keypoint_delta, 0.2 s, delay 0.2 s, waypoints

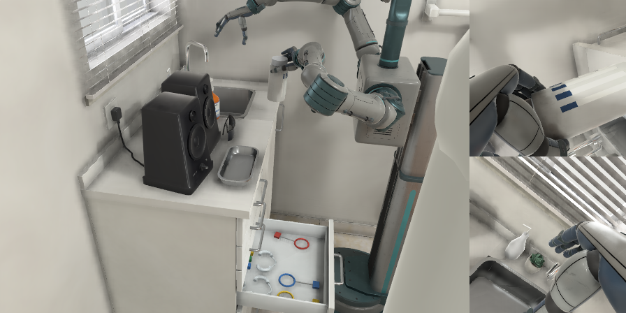R -17 433 1581, -21 98 -4, -97 -20 16, 93, tips 15 -10 122, 21 103 119, 4 105 123, -13 105 119, -28 102 98. L 168 519 1476, -78 44 45, -51 -2 -86, 61, tips 15 -10 122, 22 -89 123, 4 -85 123, -12 -98 122, -28 -93 103. Camera 1161, 0 53 85, 100 0 0

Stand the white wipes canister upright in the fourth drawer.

R500500500t500500500 L536602499536507575553502526t503456486i499530498m501516497r500500500l500500500
